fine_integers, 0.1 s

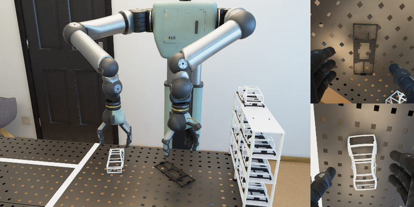R 503 -253 85, 0 -1 -100, -20 98 -1, 90, tips 0 -54 145, 23 53 147, 0 53 146, -23 53 146. L 585 16 116, 0 0 -100, 68 -74 0, 91, tips 0 55 145, 23 -53 147, 0 -53 147, -23 -53 147. Camera 1452 57 594, -93 -14 -33, -15 99 0
50258,-25318,8467,3224,-31228,91,9008,0,-5443,14489,2303,5290,14657,0,5335,14637,-2303,5278,14639,58496,1619,11637,-29236,-11370,-10,9086,0,5532,14481,2303,-5323,14691,0,-5324,14691,-2303,-5325,14691

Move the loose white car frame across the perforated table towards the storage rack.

50253,-25320,8461,3228,-31224,90,9043,0,-5495,14563,2303,5270,14636,0,5343,14629,-2303,5251,14667,58561,1084,8843,-29046,-12030,37,9168,0,5540,14470,2303,-5354,14689,0,-5354,14689,-2303,-5354,14689
